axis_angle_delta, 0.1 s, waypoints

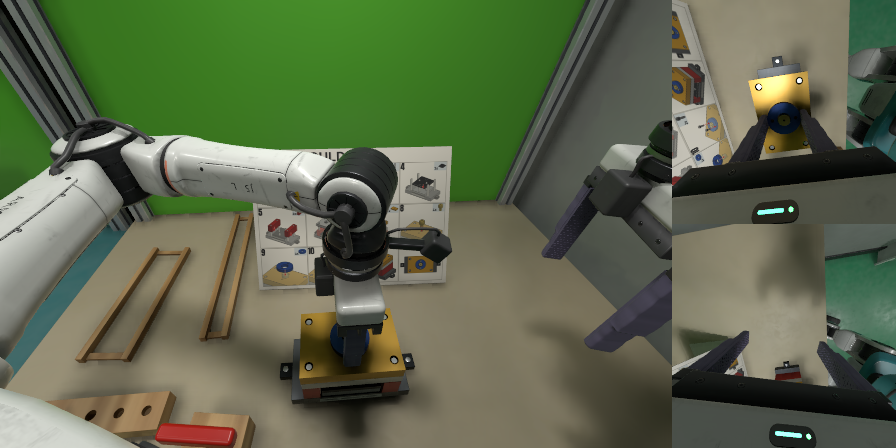R 461 -171 221, 0 0 -100, -99 -16 0, 128. L 350 91 114, 0 0 -100, -90 -44 0, 60. Base. Camera 149 32 507, 71 29 -64, 38 -93 0

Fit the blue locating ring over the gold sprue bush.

right position: 0.0 0.0 0.0
left position: 0.0 0.0 -0.1; rotation: 0.22 -0.39 0.90 0.6; gripper: 7.4
base: -0.1 0.0 0.0
